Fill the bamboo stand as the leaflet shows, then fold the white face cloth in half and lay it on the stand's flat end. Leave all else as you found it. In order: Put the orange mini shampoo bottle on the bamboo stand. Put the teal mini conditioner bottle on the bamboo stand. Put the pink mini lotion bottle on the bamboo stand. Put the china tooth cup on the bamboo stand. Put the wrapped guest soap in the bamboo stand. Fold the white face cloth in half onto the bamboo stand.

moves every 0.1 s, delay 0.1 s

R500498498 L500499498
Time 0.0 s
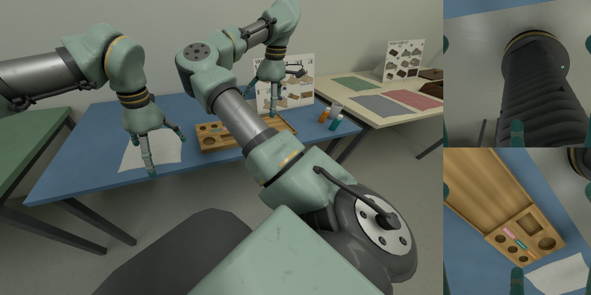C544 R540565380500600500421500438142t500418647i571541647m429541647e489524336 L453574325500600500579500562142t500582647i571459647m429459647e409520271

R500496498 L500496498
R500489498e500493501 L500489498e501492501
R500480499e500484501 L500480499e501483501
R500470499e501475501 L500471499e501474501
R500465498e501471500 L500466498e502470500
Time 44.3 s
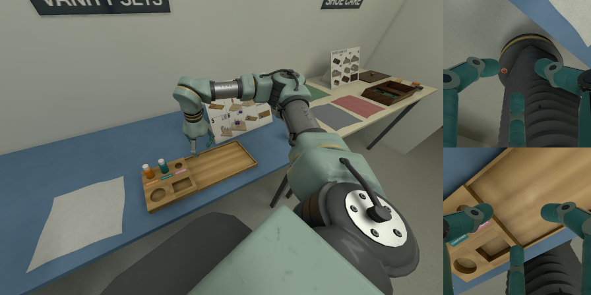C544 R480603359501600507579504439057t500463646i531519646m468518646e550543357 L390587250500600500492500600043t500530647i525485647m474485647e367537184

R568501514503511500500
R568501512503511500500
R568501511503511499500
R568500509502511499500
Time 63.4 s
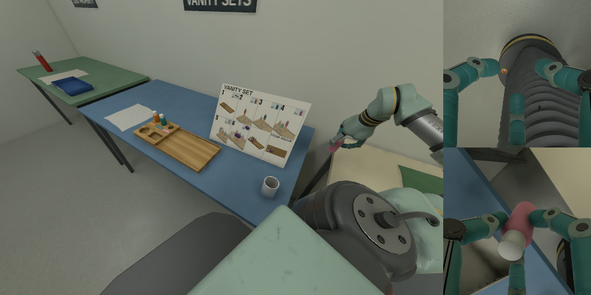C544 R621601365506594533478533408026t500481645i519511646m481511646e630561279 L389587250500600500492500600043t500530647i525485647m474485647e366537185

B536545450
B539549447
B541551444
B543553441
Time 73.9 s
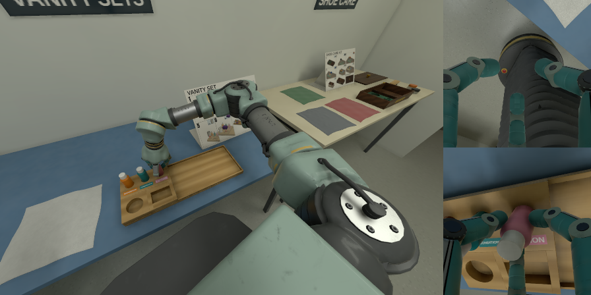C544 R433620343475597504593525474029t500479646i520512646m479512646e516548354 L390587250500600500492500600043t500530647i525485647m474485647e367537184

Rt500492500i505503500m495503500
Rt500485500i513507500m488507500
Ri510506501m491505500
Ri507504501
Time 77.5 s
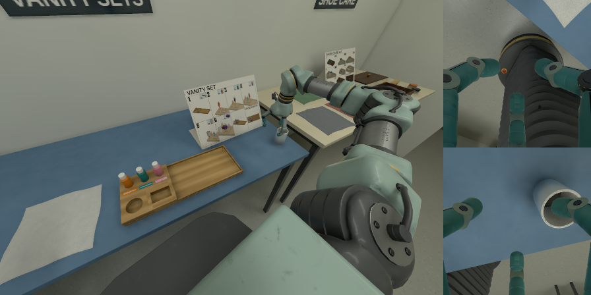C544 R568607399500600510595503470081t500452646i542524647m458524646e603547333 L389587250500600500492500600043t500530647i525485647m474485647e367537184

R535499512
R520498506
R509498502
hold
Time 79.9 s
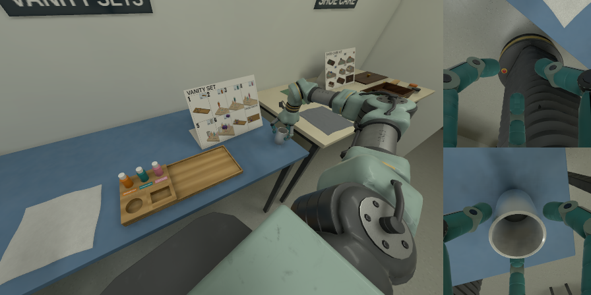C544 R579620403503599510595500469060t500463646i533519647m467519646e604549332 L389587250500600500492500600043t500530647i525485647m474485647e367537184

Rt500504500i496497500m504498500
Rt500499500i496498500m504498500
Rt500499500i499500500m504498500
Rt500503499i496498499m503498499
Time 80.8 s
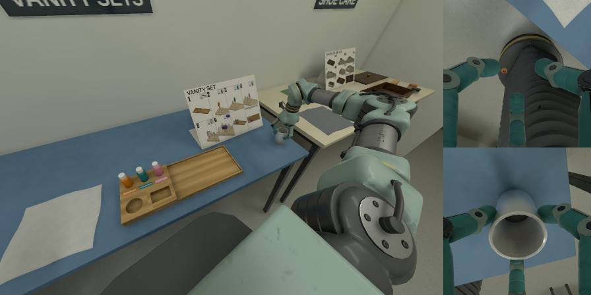C544 R579620403503599510595500469049t500467646i528516646m472516646e604549332 L389587250500600500492500600043t500530647i525485647m474485647e367537184

R499487499i481488492
R492479495
R480473487
R465474478
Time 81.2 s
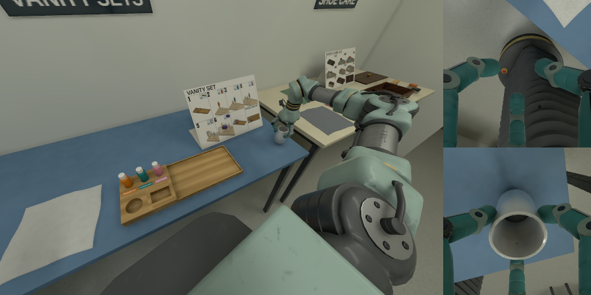C544 R578616402503599510595500469049t500467646i528516646m472516646e604549332 L389587250500600500492500600043t500530647i525485647m474485647e366537184

R452480470
R444488465
R440493463
R438495462
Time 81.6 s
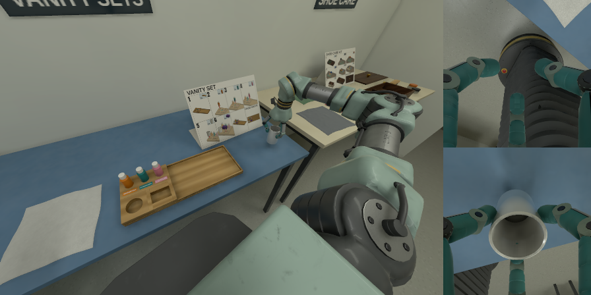C544 R562611393503599511595500469049t500467646i528516646m472516646e605549331 L389587250500600500492500600043t500530647i525485647m474485647e367537184

R438495462e480488516
R438494462
R438494462m519491493
R439494462
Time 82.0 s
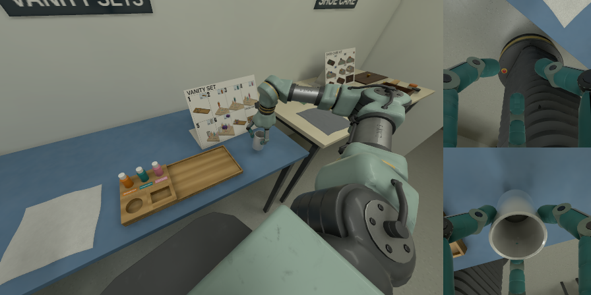C544 R542609381503599511595500469049t500467646i528516646m472516646e600546336 L389587250500600500492500600043t500530647i525485647m474485647e367537184

R438495462
R438495462
R438495462
R439495462e446487526
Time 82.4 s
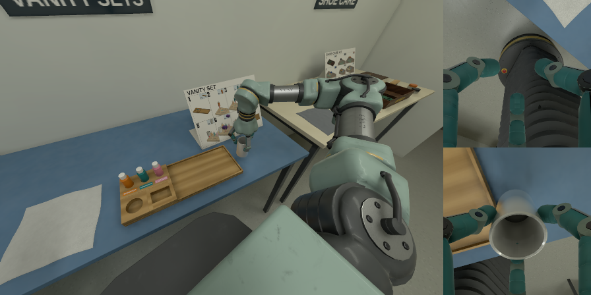C544 R521608368504599511595500469049t500467646i528516646m473516646e589541344 L389587250500600500492500600043t500530647i525485647m474485647e367537184

R439495462e442486524
R438494463e437487522
R439495463e435493520
R439495462e430494516
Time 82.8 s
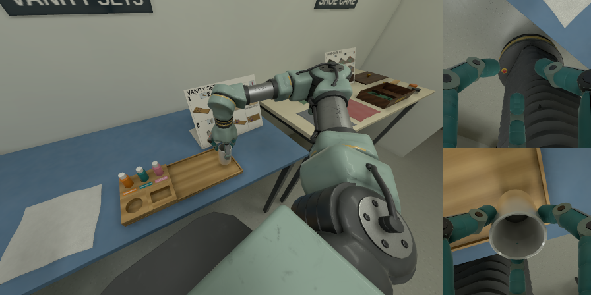C544 R501606356504599511595500469049t500467646i528516646m473516646e571536352 L389587250500600500492500600043t500530647i525485647m474485647e367536184

R439495462
R439495462
R439495463
R439495463
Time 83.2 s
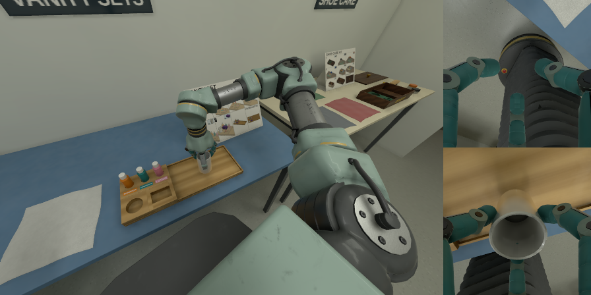C544 R480606343503599511595500469049t500467646i528516646m473516646e548535356 L390587250500600500492500600043t500530647i525485647m474485647e367537184

R439495462
R439495463i480490492m519492493
R439495462
R439495463
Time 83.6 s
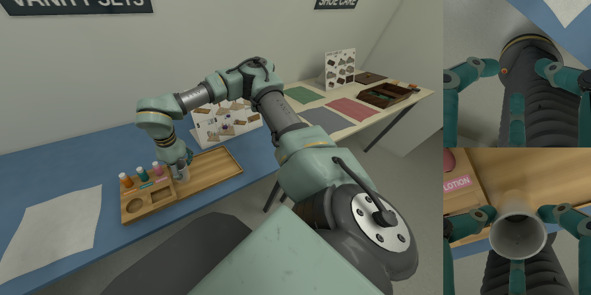C544 R460605331504599510595500469049t500468646i528516646m473516646e523534354 L390587250500600500492500600043t500530647i525485647m474485647e367537184

R439495463
R440495463
R440495463
R443499465
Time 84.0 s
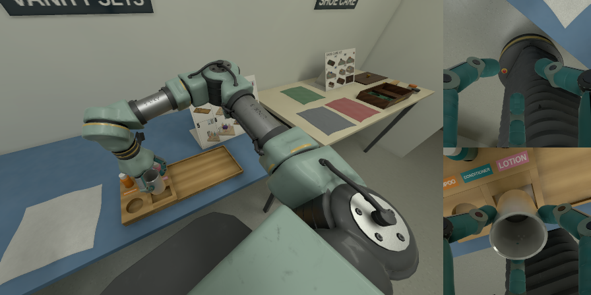C544 R439603318504599510595500469048t500468646i528517646m473517646e501534346 L390587250500600500492500600043t500530647i525485647m474485647e367537184

R449507468
R462515476
R479519486
R492516494
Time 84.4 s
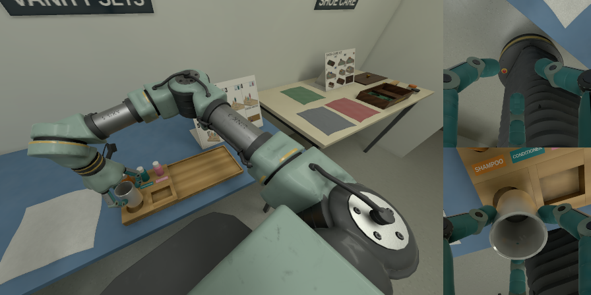C544 R423606308504599510595500469048t500468646i528517646m473517646e484536335 L390587250500600500492500600043t500530647i525485647m474485647e368537184

hold
hold
hold
hold
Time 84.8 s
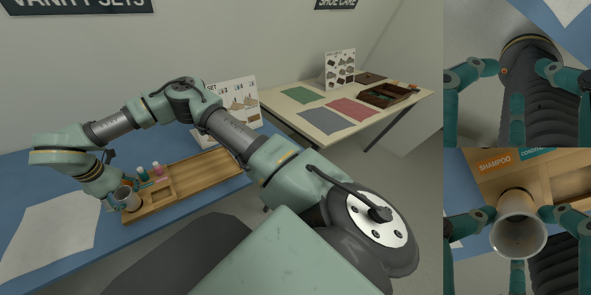C544 R421610307503599510595500469048t500468646i528517646m473517646e481539333 L390587250500600500492500600043t500530647i525485647m474485647e367537184

hold
hold
R502499501
R503499502
hold
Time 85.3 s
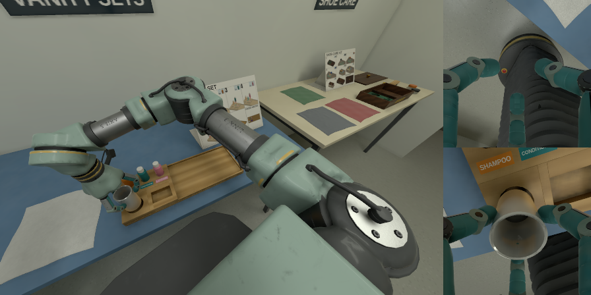C544 R421610307503599510595500469048t500468646i528517646m473517646e481539334 L390587250500600500492500600043t500530647i525485647m474485647e368537184

hold
hold
hold
R502500499
R502503499
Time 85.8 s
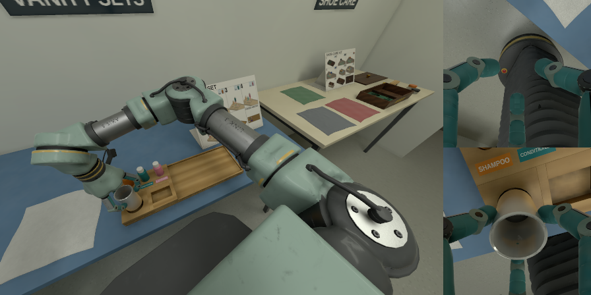C544 R422610308503599510595500469048t500468646i528517646m473517646e481539334 L390587250500600500492500600043t500530647i525485647m474485647e368537184

R502505499499500500500
R502506499
R502505500m520492493
R502505500
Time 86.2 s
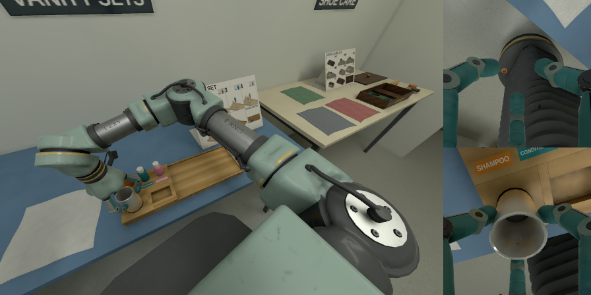C544 R422612307503599509595500469048t500468646i528517646m473517646e481541334 L390587250500600500492500600043t500530647i525485647m474485647e368537184

R502505500
R502506499
R501506499
R501506499
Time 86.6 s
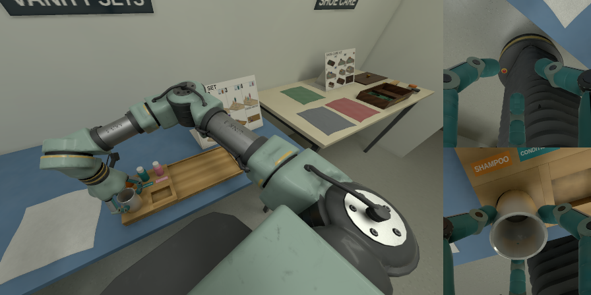C544 R422615308503599509595500469049t500468646i528517646m473517646e481542334 L390587250500600500492500600043t500530647i525485647m474485647e368537184

R501506500
R502506500
R502505500
hold
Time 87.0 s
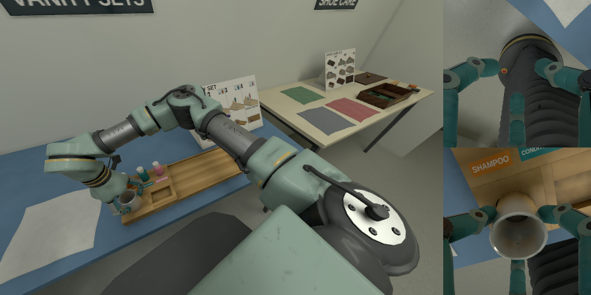C544 R422617308503599509595500469049t500468646i528517646m473517646e481544334 L390587250500600500492500600043t500530647i525485647m474485647e368537184

R501501500
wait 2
R501499500t500510497i485493495m514494495
R501498500t500503499i496498499m504498499
Rt500499500i501500500m499500500
Rt500497500i502501500m498501500
Rt500496500i502501500m497501500
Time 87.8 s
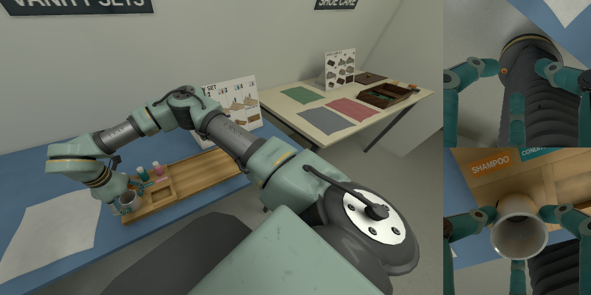C544 R422618308503600509595500469052t500467646i530518647m471518646e481545334 L390587250500600500492500600043t500530647i525485647m474485647e368537184

R502498499t500495500i504502500m496502500
Rt500487501i511506500m489506500
Rm489506500
Rt500491500m491504500
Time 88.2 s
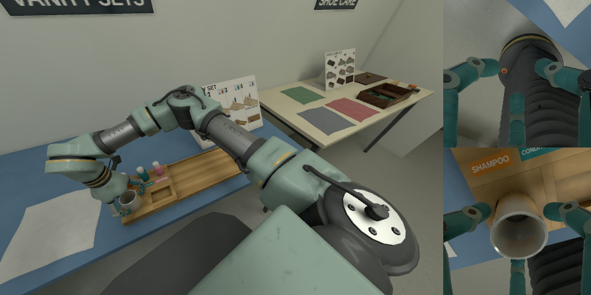C544 R422617307503599509595500469067t500458646i536522647m465521646e481544334 L390587250500600500492500600043t500530647i525485647m474485647e368537184

Rt500496500
hold
R501498500i501500500 L502497500
R501493500e499497500 L502493500e500495501
R501485500e500489500 L502484500e500487501
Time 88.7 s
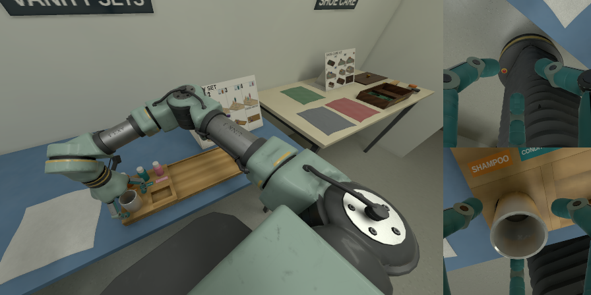C544 R422617307503600509595500469080t500452647i541524647m458524646e481544334 L390587250500600500492500600043t500530647i525485647m474485647e368537184

R501475500e500480500 L501475500e500479501
R502470500e500475500 L501470499e500475501
R502470500e499474500 L502470499e500474501
R502472500e499475499 L502472500e499475501
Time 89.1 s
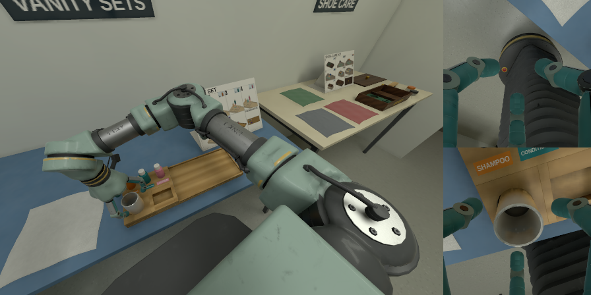C544 R422616307503600509595500469080t500452647i541524647m458524646e481544334 L390585250500600500492500600043t500530647i525485647m474485647e368536184

R502473500e499475499 L502473500e500474502
R501476500e499477499 L501476500e500476502
R501477499e499478499 L501477500e500477501
R502481499e498482499 L502481500e499480501
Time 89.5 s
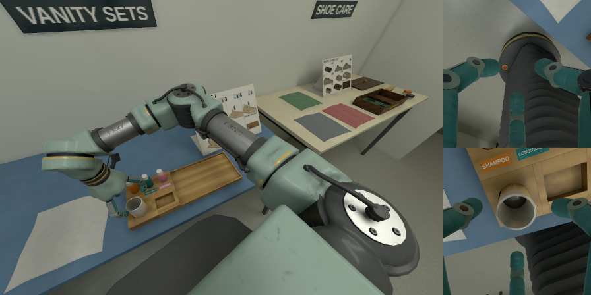C544 R422615308503600509595500469080t500452647i541524647m458524646e481543334 L390585250500600500492500600043t500530647i525485647m474485647e368535184

Re499489499 Le499485501
hold
hold
R501499500 L501498500
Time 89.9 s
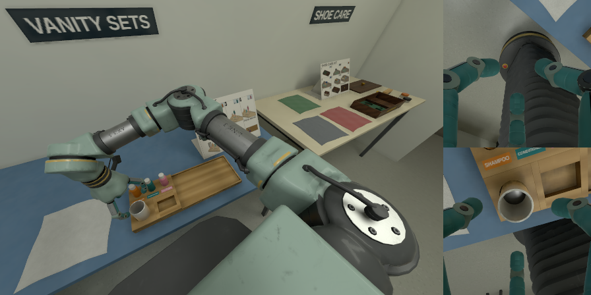C544 R422618307503599509595500469080t500452647i541524647m458524646e481545334 L390587250500600500492500600043t500530647i525485647m474485647e368536184

hold
hold
R503497500t500501500i499499500m501499500
R507498504500501500500t500503500i496498500m504498500
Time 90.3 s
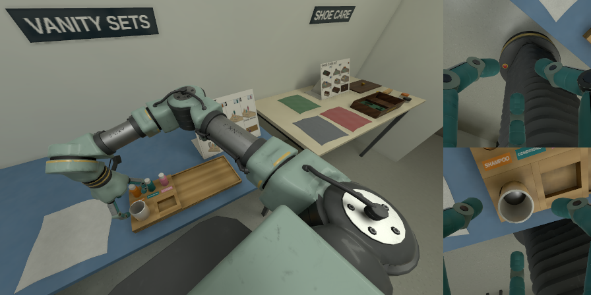C544 R422618308503600509595500469080t500452647i541524647m458524646e481545334 L390587250500600500492500600043t500530647i525485647m474485647e368536184

R513498509500503500500t500507499i492495499m508495499
R525498519500505500500t500501500i500499500m500500501
R537497528501507500500i502501500m498501500
R548497537501509500500
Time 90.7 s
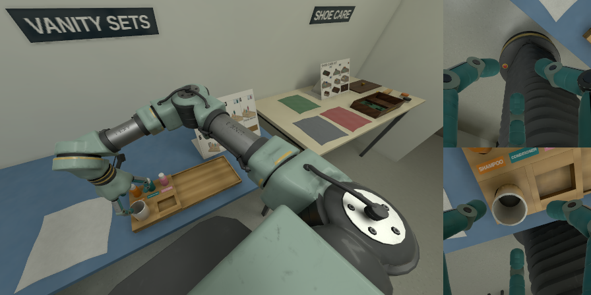C544 R425617310504599509594500466069t500456646i536521646m463521646e484545337 L390587250500600500492500600043t500530647i525485647m474485647e368536184

R554497541501511500500
R556497543501511500500t500499500i501501500
R557498543501511500500
R557498543501511499500
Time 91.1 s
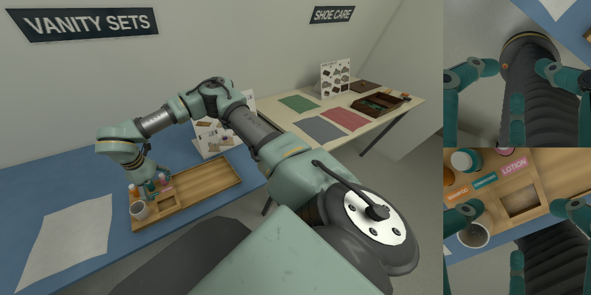C544 R441617323504599510590501456077t500454647i540523646m460523646e501543347 L390587250500600500492500600043t500530647i525485647m474485647e368536184

R558499542501512499500
R559499541501512499500
R560500539501512499500
R561500538501512499500
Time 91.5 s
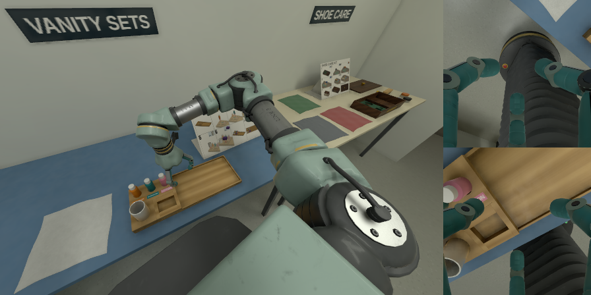C544 R460617338506599510583501444077t500453647i540523646m460523646e521543355 L390587250500600500492500600043t500530647i525485647m474485647e367536184

R561501537501512500500
R562501536501513500500
R563502534501513500500
R564503533501513499500
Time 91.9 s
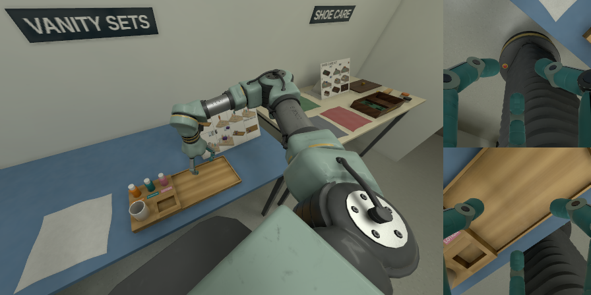C544 R480617351508599510574501433077t500453647i540523646m460523646e543543357 L390587250500600500492500600043t500530647i525485647m474485647e367536184

R564503531502512499500
R565503528502513499500
R566503525502513500500
R568504522501513500500
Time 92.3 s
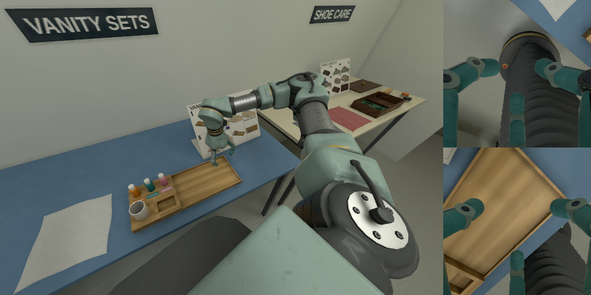C544 R501619362510599511563502423077t500453647i540523646m460523646e564544354 L390587250500600500492500600043t500530647i525485647m474485647e367536184

R569504519501513500500
R569503516502513500500
R570503513502513500500
R570503509502512499500
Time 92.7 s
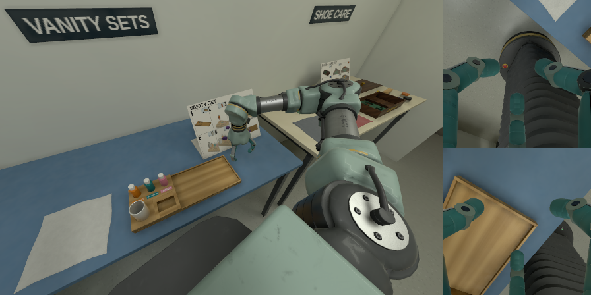C544 R523620370511599510551503414077t500453647i540523646m460523646e584546347 L389587250500600500492500600043t500530647i525485647m474485647e367536184

R571503506502512499500
R571503502501512500500
R571503500501513500500
R571503497501513500500
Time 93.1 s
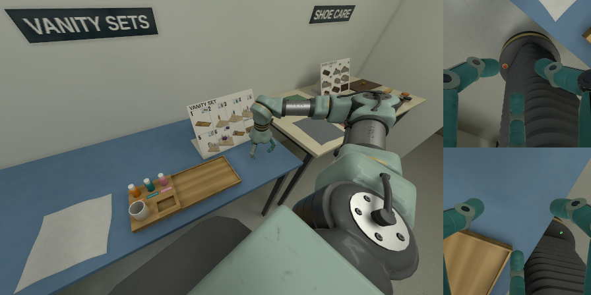C544 R547622373512599510538505408077t500453647i540523646m460523646e601550335 L389587250500600500492500600043t500530647i525485647m474485647e367536184

R571502494502513500500
R570501491502512500500e535513453
R570501488502512500500e532514452
R569501485502512500500e528514452
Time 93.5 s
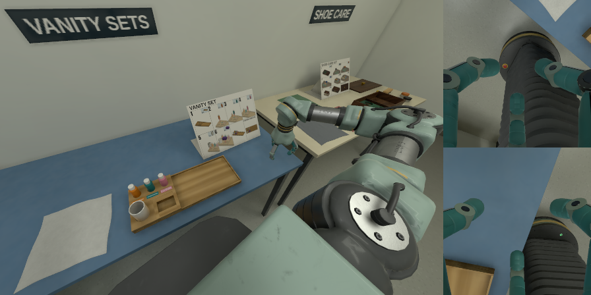C544 R570623372513599510524507403077t500453647i540523646m460523646e615553320 L389587250500600500492500600043t500530647i525485647m474485647e367536184

R569501482501512500500e525510452
R568500480502511500500e522510451
R568499478502511500500e519507452
R567497475502511500500e516506453
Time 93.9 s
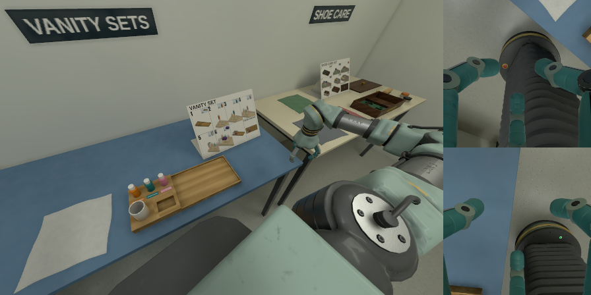C544 R593624367514599510510508401077t500453647i540523646m460523646e624558303 L389587250500600500492500600043t500530647i525485647m474485647e366536184

R566494474501512500500e513503456
R565490473501512500500e511502456
R564486472501512500500
R562481471502512500500
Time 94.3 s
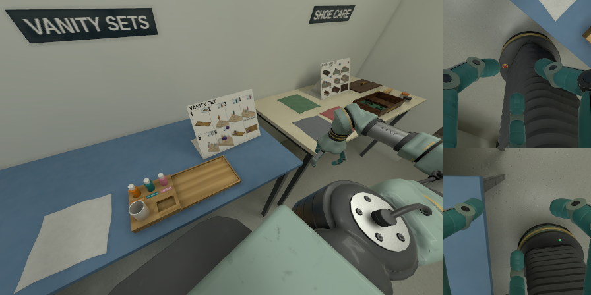C544 R616623360515598510497510401077t500453647i540523646m460523646e629559287 L389587250500600500492500600043t500530647i525485647m474485647e366536184

R560475470502513500500
R557469470502513500500e504488468
R554464469501513501500e503485472
R551460470501512501500
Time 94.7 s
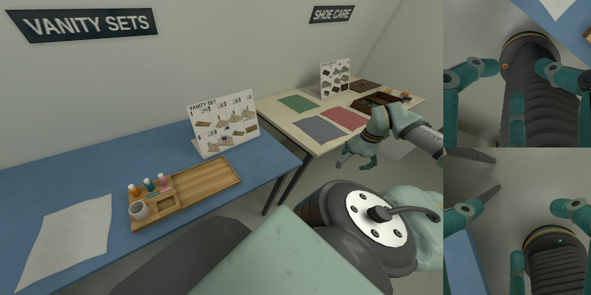C544 R636616351515598509483512402077t500453647i540523646m460523646e632556275 L389587250500600500492500600043t500530647i525485647m474485647e366536184

R548457470501512501500
R545453470501512501500
R543450470502512500500
R542449470502512500500e499471488
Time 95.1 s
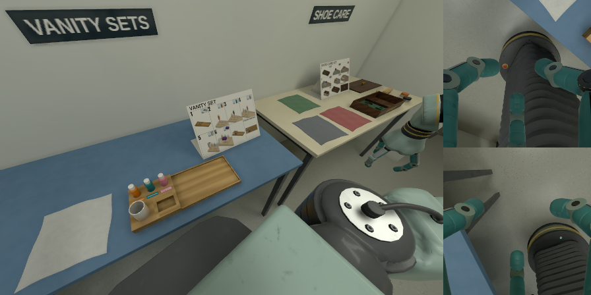C544 R653602341515599508469513406077t500453647i540523646m460523646e632549267 L389587250500600500492500600043t500530647i525485647m474485647e366536185

R542449470501512501500e497471491
R540452472501511501500
R536456474501510501500
R528465480501508500500
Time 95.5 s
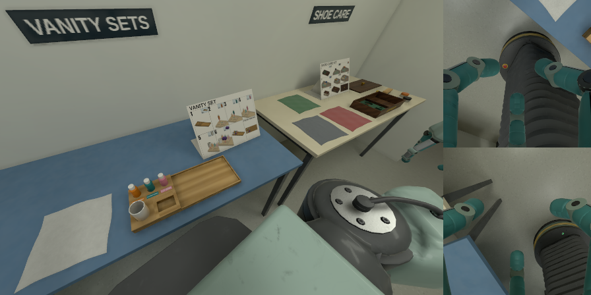C544 R668586332515599508456514411077t500453647i540523646m460523646e632539264 L389587250500600500492500600043t500530647i525485647m474485647e366536185

R520475485501506500500
R511486491
hold
hold
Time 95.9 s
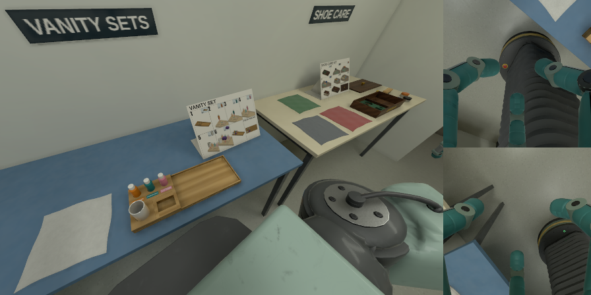C544 R675576327515599508449514415077t500453647i540523646m460523646e630532264 L389587250500600500492500600043t500530647i525485647m474485647e366536185

hold
L500499498
hold
R499498497
R499499496
hold
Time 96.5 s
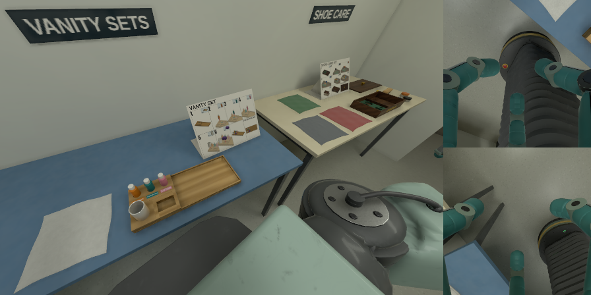C544 R675576326515599508449514415077t500453647i540523646m460523646e630532264 L389587250500600500492500600043t500530647i525485647m474485647e366536185

R499499497
hold
hold
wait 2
B499498505
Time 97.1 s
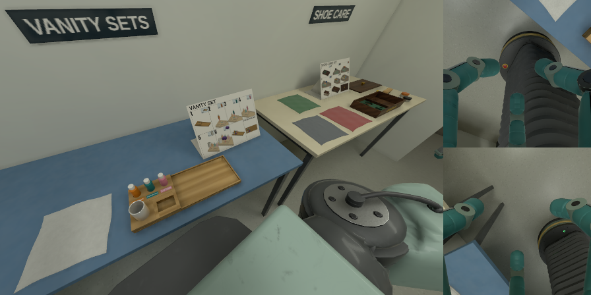C544 R675576326515599508449514415077t500453647i540523646m460523646e630532263 L389587250500600500492500600043t500530647i525485647m474485647e366536185

B497494512
B494489520
B492484527
B490480534
